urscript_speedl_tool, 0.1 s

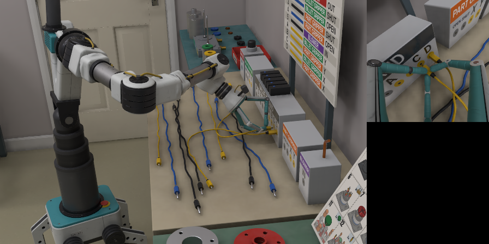R 249 842 1565, 71 63 -30, -70 59 -41, 10, tips 0 -8 164, 12 6 167, -12 6 166. Base. Camera 877, -3 45 89, 100 6 0

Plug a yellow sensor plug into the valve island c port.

speedl(in_tool([0.001, -0.012, 0.002, 0.00, 0.00, 0.00]), a=5)
rq_move(255)
set_thumb([0.000, 0.000, 0.000])
set_index([0.000, 0.000, 0.000])
set_middle([0.000, 0.000, 0.000])
set_base([0.000, 0.000, 0.00])
